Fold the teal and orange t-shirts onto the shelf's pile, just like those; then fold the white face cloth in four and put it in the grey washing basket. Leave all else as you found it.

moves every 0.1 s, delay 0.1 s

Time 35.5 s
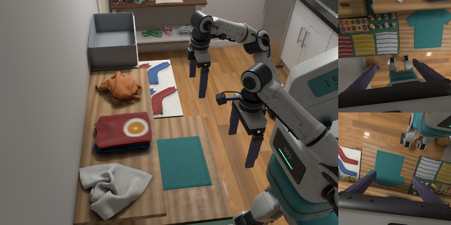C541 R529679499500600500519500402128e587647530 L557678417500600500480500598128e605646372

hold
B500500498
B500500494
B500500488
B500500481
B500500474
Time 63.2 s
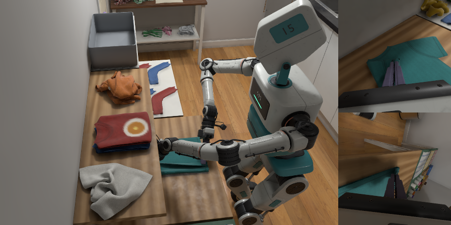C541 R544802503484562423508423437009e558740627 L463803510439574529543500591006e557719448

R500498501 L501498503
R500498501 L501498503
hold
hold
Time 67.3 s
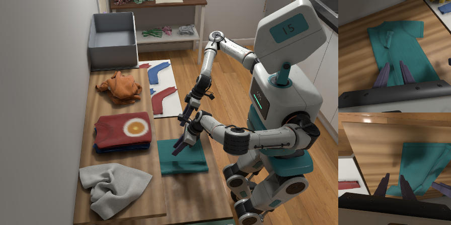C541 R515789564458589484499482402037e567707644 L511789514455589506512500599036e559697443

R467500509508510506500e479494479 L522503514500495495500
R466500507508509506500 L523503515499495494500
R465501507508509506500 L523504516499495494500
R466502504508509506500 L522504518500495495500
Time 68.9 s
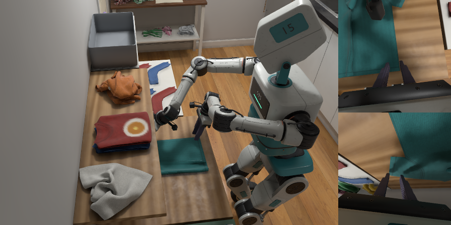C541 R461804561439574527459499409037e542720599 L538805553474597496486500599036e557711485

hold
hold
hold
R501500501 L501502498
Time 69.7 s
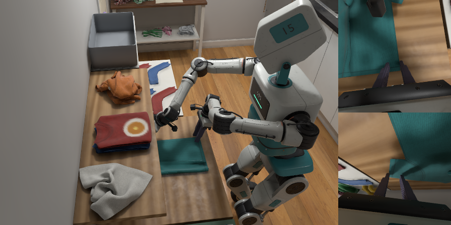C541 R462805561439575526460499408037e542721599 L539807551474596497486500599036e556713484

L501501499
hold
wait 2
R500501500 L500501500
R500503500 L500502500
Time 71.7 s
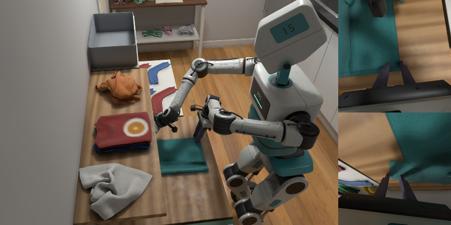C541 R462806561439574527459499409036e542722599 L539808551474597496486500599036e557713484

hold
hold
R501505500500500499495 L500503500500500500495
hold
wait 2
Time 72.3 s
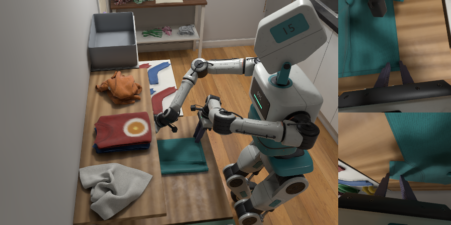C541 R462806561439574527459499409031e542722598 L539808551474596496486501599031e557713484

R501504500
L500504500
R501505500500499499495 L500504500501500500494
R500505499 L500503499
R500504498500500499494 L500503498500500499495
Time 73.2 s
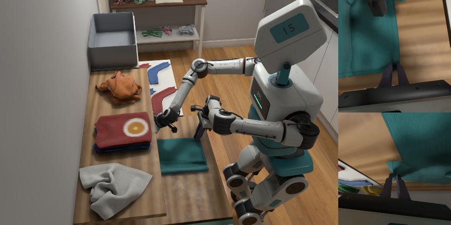C541 R461806560439574527459500409015e542722597 L539808550474596496486500599015e556713483

R499505496 L500503496
R499505496500499500497 L500503497500500499497
R500504496 L500504496
R500504497499500499495 L500503497500500500495
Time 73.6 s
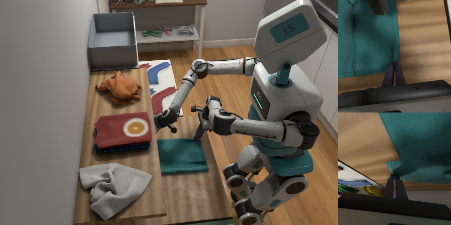C541 R461806559438574527459500409007e541722596 L539808549474597496486500599006e556713482

R499504496 L500503496
R499505496 L500504496
R499504496 L500504495
R500504496 L500503495
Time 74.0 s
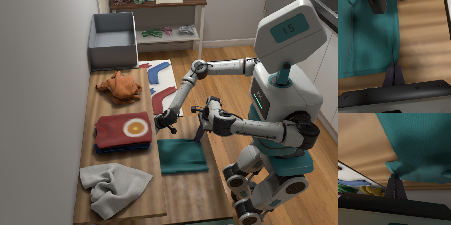C541 R460806558439574527459499409003e541723595 L540808548474596497487500599003e556713481

hold
hold
R500505499 L500504499
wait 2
R501499499500499499500 L500500499501500499500
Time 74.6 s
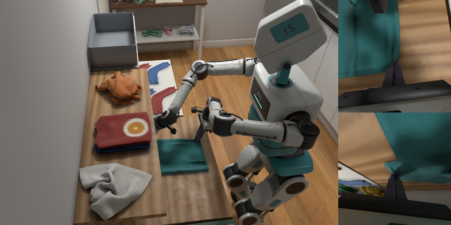C541 R460806558439574527459499409003e541723595 L540808548474596497487500599003e556712480

R501494498 L500497499502500500500
R499488499500498500500 L500495498503500500500
R499484498500497500500 L500493498505500500500
R500483496500497499500 L500493498506500500500
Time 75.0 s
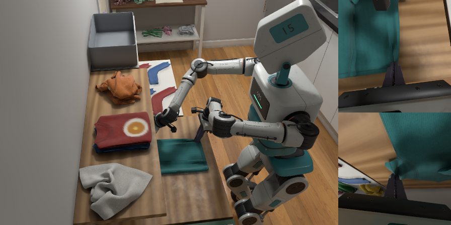C541 R460802557438575525462499407003e541720597 L540806547474597502487495599003e555711476

R501483495500497499500 L499493498506500501500
R502483493500496500500 L500492497506500501500
R500483491500494500500 L501492497506500500500
R501484489500493500500 L501493496507500500500
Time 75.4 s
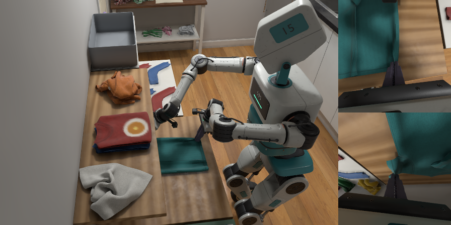C541 R461794554437575521468500405003e541715599 L540802546473596511487486598003e555709468

R502484487500493500500 L501494495507500501500
R502486486500492500500 L500494495506500501500
R502488485500492500500 L501494495506500500500
R502490484500491500500 L501495495506500500500
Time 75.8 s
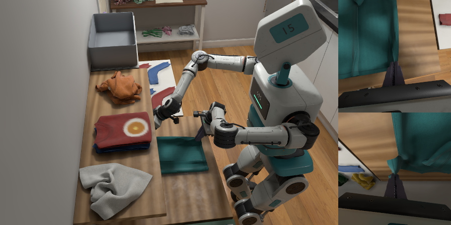C541 R462788548435575513480500402003e542711600 L540799544472594520487476596003e555709459

R502490483500490500500 L501496494505500501500
R502491484500491500500 L501497495505500501500
R503493483500491500500 L501497494506500501500
R503495482500490500500 L501498494506500500500
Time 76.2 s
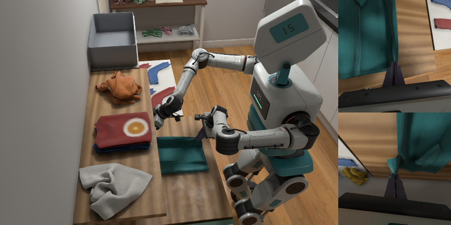C541 R463784540434575504494500400003e542709601 L541797541471591528488467594003e556709451

R502496482500490500500 L501499494505500500500
R502497484500490500500 L501499495505500501500
R502498484499490500500 L501499494505500501500
R502499484499490500500 L501499494505500501500
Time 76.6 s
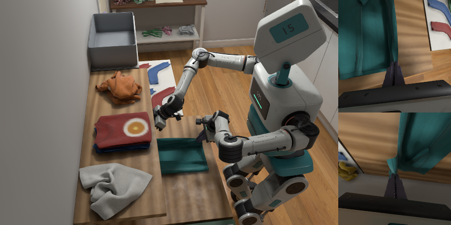C541 R464782533434575493509500400003e542708601 L541797539470589535488460591003e558711443

R502500483500490500500 L501499495505500501500
R502500483500491500500 L500499495505500500500
R502500483500491500500 L500500495505500500500
R503501484500490500500 L501500495505500501500
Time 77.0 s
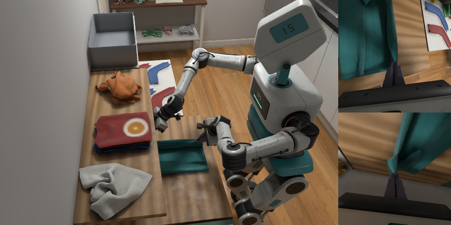C541 R465782525436575484524500403003e542708600 L541796536469585542488453587003e560713436

R503503484500490500500 L501501495505500501500
R502504484500491500500 L501502494506500501500
R502506484500491500500 L501503493506500501500
R502507483500490500500 L501503493506500500500
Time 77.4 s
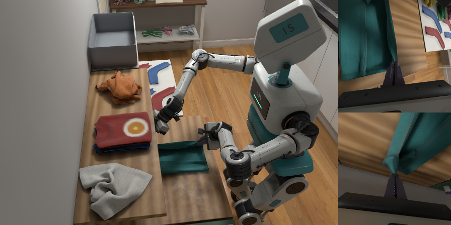C541 R466784518439575475538500407003e541710598 L542797534468581549489445583003e564717429

R502508484500490500500 L500503494506500500500
R502510484500490500500 L501504495507500501500
R502512484500491500500 L501504495507500502500
R502514485500492500500 L501505495507500501500e512511487
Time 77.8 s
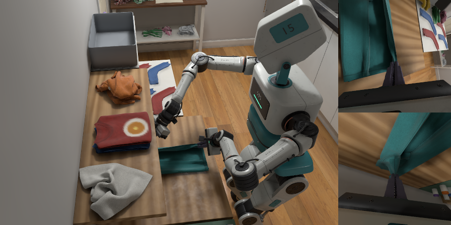C541 R467788510443575466551500414003e541713595 L542799531467575557490437577003e569723421

R502515487500492500500 L501506496507500501500
R502516490499494500500 L500506497508500501500
R502517492499496500500 L500506497508500501500
R502517494500496500500 L500506497507500501500
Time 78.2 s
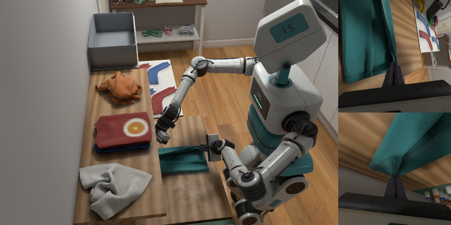C541 R468795505447575461559499419003e540717592 L542801530466568565491429570003e575729415

R502516496500497500500 L499506498506500501500
R501512497500498500500 L500506499505500501500e512515493
R500508499500498500500 L500504499e511515495
L500501499502500500500e507508497
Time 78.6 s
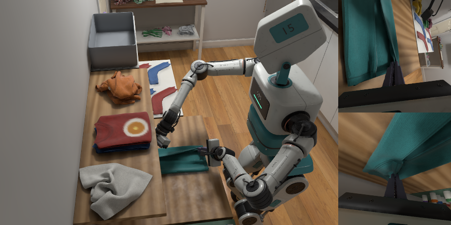C541 R468801504449575458562499422003e541721591 L542803529465563570492424564003e580735412

hold
hold
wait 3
R500500501500500500515
R500500503500500500524 L500499500500500500515e502504500
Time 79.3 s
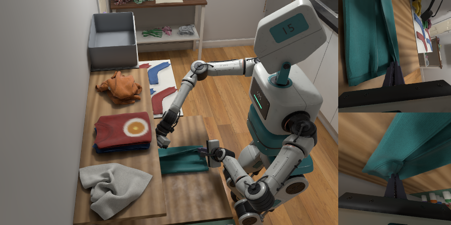C541 R468801504449575458562499422003e541721591 L542804529466562570491423564003e581735412

R499500505 L500499500500500500507e503505500
R499500506500500500533 L500499500e503504499
R499499507
R499499507500500500508 L500499500
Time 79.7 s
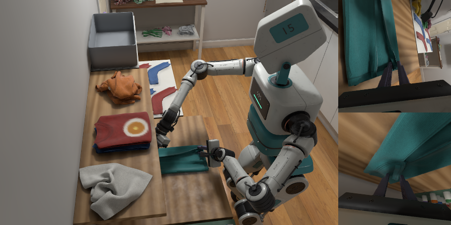C541 R468801507449575458562499422046e541720593 L542803529466562570491423564018e582737412

R499500505
R499500503 L501499500500500500510
hold
hold
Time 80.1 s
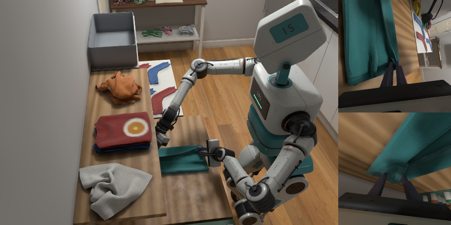C541 R467801509449575458562499422054e541720594 L542803529466562570491423564010e582737411

hold
hold
R502500497 L500500499
R504500494 L500500498
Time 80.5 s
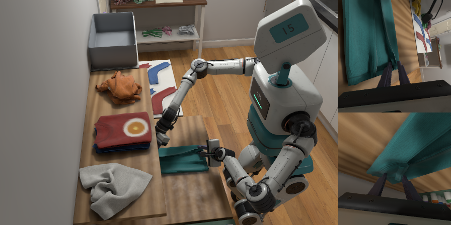C541 R467801509449575458562499422054e541720594 L542803529466562570491423564020e582737411

R507500490 L500500496
R509500487 L501500494
R511500485 L501500492e508502495
R511500485 L501500491e509502494
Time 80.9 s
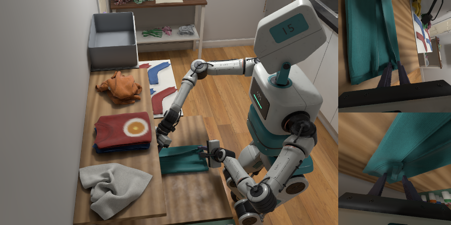C541 R471801504449575458562499422054e541720591 L542803527466562570491423564020e584736409

R510500486 L501499491
R510500487 L501498491
R511500489 L501498492
R511500491 L501499491499500500504
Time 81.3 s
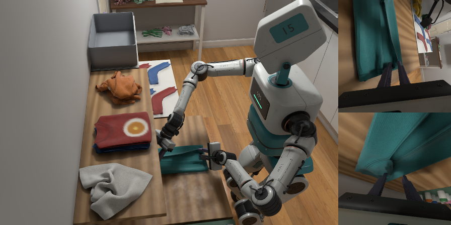C541 R475801498449575458562499422054e541721588 L543802523466562570491423564020e587735406

R510499492501502500500 L502498491496500500500
R509497493501504500500 L502497490494499499511
R509493495500505500500 L502495489491499499500
R509490496500506499500 L502493488489500498506
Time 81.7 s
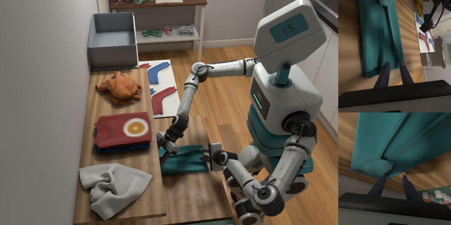C541 R480800494447575461559500419054e540720586 L544801518465567565490428569031e587730405

R509487496501507499500 L501491488488500498500
R509485496501507499500 L501489488488500498500
R509484497500506499500 L502488488489500498500
R508485499500505499500 L502488489490500499508
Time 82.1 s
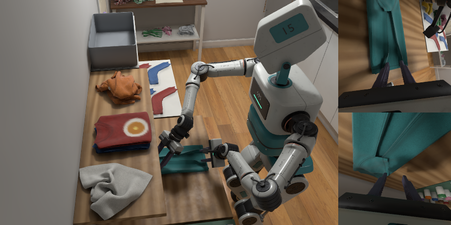C541 R484794493444576467550500414054e540717584 L544796513467579552489442580037e582721407

R506488500501504500500 L501491491492500499500
R504492500501503500500 L500494494495500499500
R501496500
R500498500
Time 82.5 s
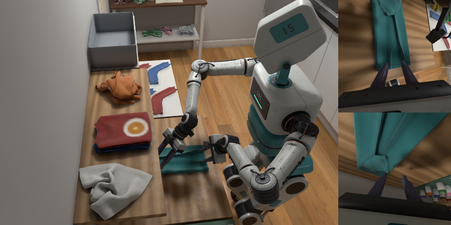C541 R486789493443577471545500411054e540715583 L545793509468584544488450586045e581716408

hold
hold
B499500500
B492500500
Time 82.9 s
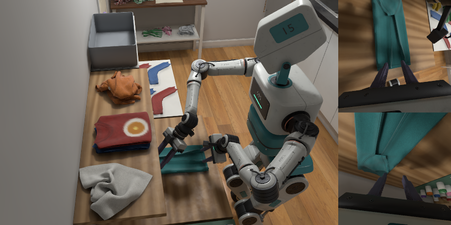C541 R486789492443577471545500411054e540714583 L545793509468584544488450586045e581716408

B478500500
B463500500
L502498500 B452500500
B446500499
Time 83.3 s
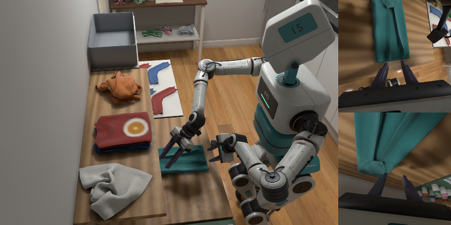C541 R501789494443577471545500411054e555714585 L559793511468584544488450586045e595716409

B444500499
B448500500
B456500500
B467500500
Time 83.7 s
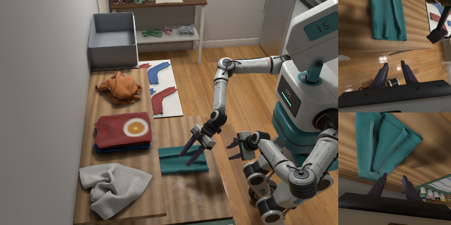C541 R524788497443577471545500411054e578714588 L582793514468584544488450586045e618716412

B482500500
hold
hold
hold
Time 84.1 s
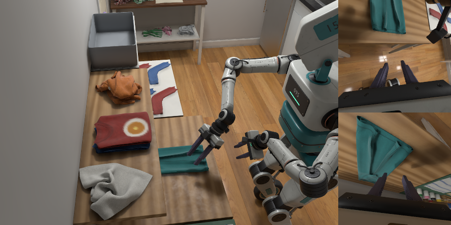C541 R528789498443577471545500411054e582714588 L586793514468584544488450586045e623716413

hold
hold
hold
R500499504499502499500 L499499498500499499500
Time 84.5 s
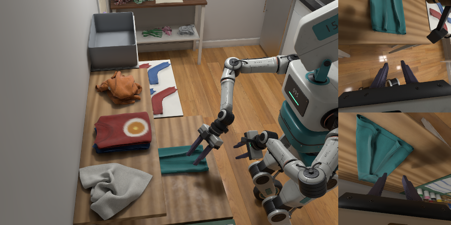C541 R528789498443577471545500411054e582714588 L586793514468584544488450586045e622716413

R500498508499504497500 L499498495501497498500
R499498514498506495500 L497498492501495497500
R498499518497508494500 L495498490502494496500
R498499522496509493500 L494497488502493495500
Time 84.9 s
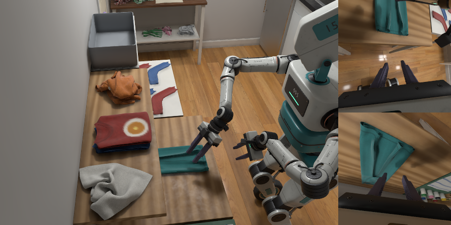C541 R528788504446580474537494407054e582714592 L585792511469584544480449584045e625715411

R499498522495510493500 L494497487502492494500
R499498522495511492500 L493497487502492494500
R500499522496511492496 L493497488502492495500
R500499521496510492500 L492498489502491495500
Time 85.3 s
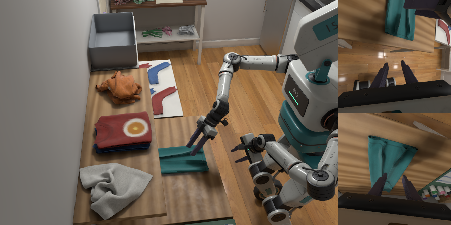C541 R527787513451584476520484403054e583714600 L582791506471586543465449579045e628714408

R500499521496510492500 L492498490502492494500
R500500520496511492506 L492498490502492494500
R501500518496511492500 L492498491502492495500
R501500516496511492500 L492498492502492495500
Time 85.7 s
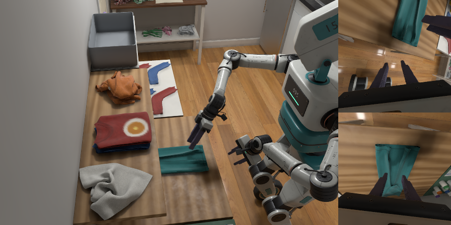C541 R528787522458588478501476403050e584714607 L578790502473587542451450572045e630713407

R501499514496510493500 L492498493502492494500
R501499513496510493500 L491499493502492494500
R502500512496511492500 L492499493502492495500
R502500511496511492500 L492499494502492495500
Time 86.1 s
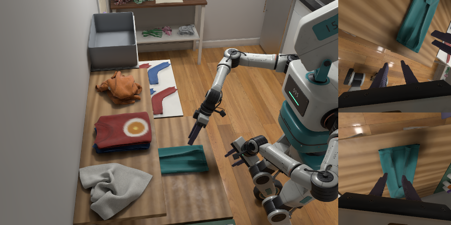C541 R528786528465591478482471406050e585714611 L575789498476588542439453563045e630713407

R503500509495510492500 L491499495502491495500
R503500507495510492500 L491499497502492494500
R502500505496511492495 L491499497502492494500
R503501502496511492500 L491500497502492495500
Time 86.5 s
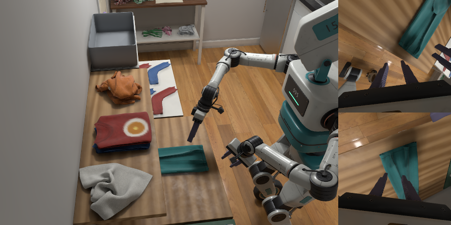C541 R529786532472593477463467413050e585715613 L571788497478588541427457553045e628713408

R505501501496510493500 L491501498502492495500e494498503
R505500500496510493505 L490500500502492495500e493498505
R505500499496511492500 L488500502502492495500e492499505
R506501499496511492500 L488500503502492495500
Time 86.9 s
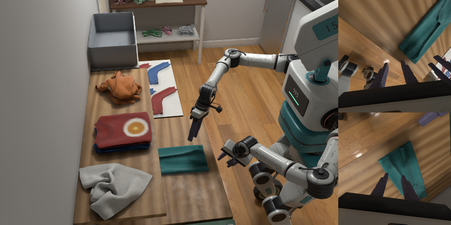C541 R532787531480595474444468424045e585716613 L565789497481589542417463541045e625713410

R506501499495510492500 L488500503502491494500
R507501499495510492500 L487500504502491494500
R508501499496510493500 L487501505502492495500
R508502498496510493500 L486501506502492495500
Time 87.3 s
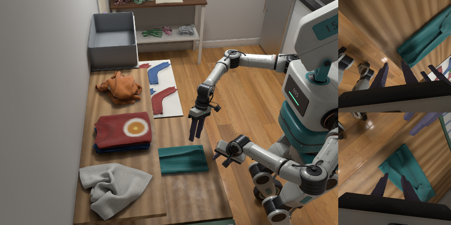C541 R535787531487595470429470436045e586718614 L559789499483589542409470528045e621713414

R508502498495511492500 L486502506502492495500
R507502499495511492500 L486502507502492495500
R507503498496510492500 L486502507502492495500
R507504497496510492500 L487502507502492495500
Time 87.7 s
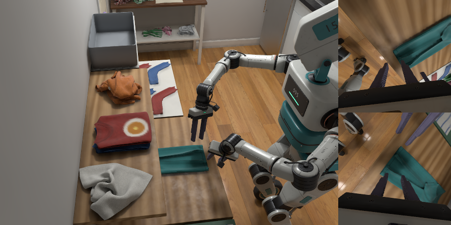C541 R538788530492594466417475449045e586720615 L554789502485589543404476517045e616714419

R507504497495511492500 L487503506502492495500
R506504499495511493500 L489503506503492495500
R506504499496510493500 L490503506503492495500
R505504498496510492500 L491503505502491495500
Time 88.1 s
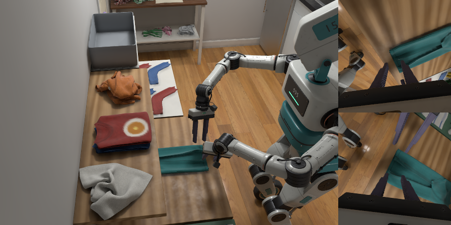C541 R541790529497592460408482466045e587722617 L548791504487589545401484504045e612716424

R504505498496510492500 L492503505502492495500
R504506498496511492500 L494505504502492495500
R503507498495511493500 L495506503502492495500
R501510499496508494500 L498509502501493496500
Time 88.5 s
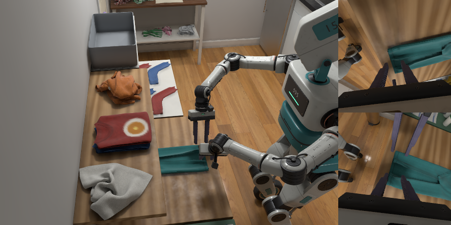C541 R542792529501589454402492482045e589725618 L545793506489588546401492491045e610718427

R500514500498505496500 L500512502501495497500
R500516499499503498500 L500515500
R501516500 L499515500
R500509500 L500510500
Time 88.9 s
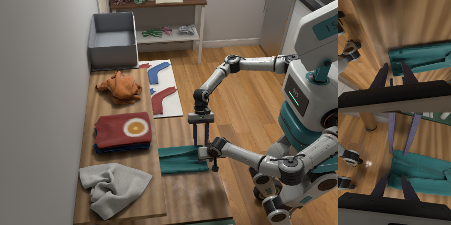C541 R542799528502588452401496488045e589729618 L545799507490588546401495486045e609721428

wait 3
R500500500
hold
L499499500
hold
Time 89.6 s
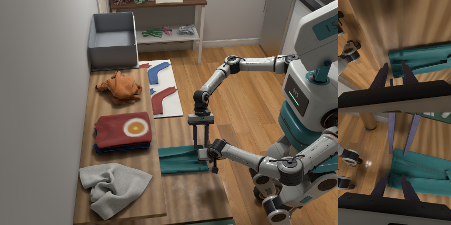C541 R542800528502588453401495488045e589729618 L545800506489588546401495487045e609721429

hold
hold
R500502500 L500502500
R500504500 L500504499
R499506500 L500507498
